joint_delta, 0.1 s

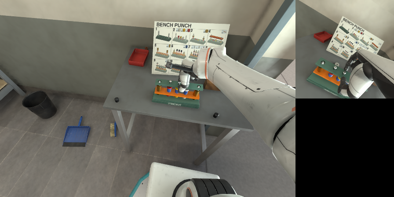R joints -10 -20 131 -11 33 7, 515 105 111, 6 13 -99, 100 -2 5, 14, tips 25 41 155, 26 89 157, 9 64 89, -15 61 79, -31 60 72. Torso joints 376. Base. Camera 15 171 597, 62 12 -78, 19 -98 0

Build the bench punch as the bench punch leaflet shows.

R499500503500497503486t503520491i503481489m500500500r500501500l501500500 B500500500
